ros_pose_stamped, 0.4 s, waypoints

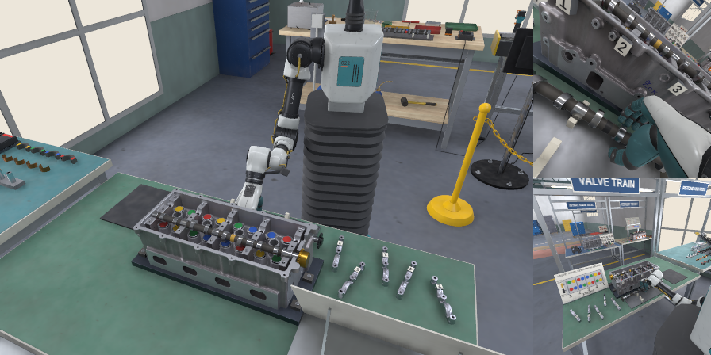R 486 -285 32, 2 7 -100, 97 -24 0, 45, tips 15 17 124, 21 77 126, 4 77 125, -13 78 121, -28 79 109. Base. Camera 1386 -73 853, -81 -15 -57, -17 99 -3
pose: {position: {x: 0.4860, y: -0.2852, z: 0.0319}, orientation: {x: -0.788, y: -0.615, z: -0.028, w: 0.020}}
gripper: {position: 0.0449}
thumb: {thumb_x: 0.0149, thumb_y: 0.0170, thumb_z: 0.1244}
index: {index_x: 0.0211, index_y: 0.0768, index_z: 0.1256}
middle: {middle_x: 0.0035, middle_y: 0.0771, middle_z: 0.1254}
ring: {ring_x: -0.0128, ring_y: 0.0776, ring_z: 0.1215}
little: {little_x: -0.0276, little_y: 0.0793, little_z: 0.1094}
base: {forward: 0.0000, left: 0.0000, turn_left: 0.000}

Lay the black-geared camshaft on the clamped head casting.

pose: {position: {x: 0.4859, y: -0.2852, z: 0.0319}, orientation: {x: -0.788, y: -0.615, z: -0.028, w: 0.021}}
gripper: {position: 0.0293}
thumb: {thumb_x: 0.0150, thumb_y: 0.0244, thumb_z: 0.1244}
index: {index_x: 0.0211, index_y: 0.0662, index_z: 0.1256}
middle: {middle_x: 0.0036, middle_y: 0.0683, middle_z: 0.1254}
ring: {ring_x: -0.0127, ring_y: 0.0688, ring_z: 0.1215}
little: {little_x: -0.0276, little_y: 0.0723, little_z: 0.1094}
base: {forward: 0.0000, left: 0.0002, turn_left: 0.000}
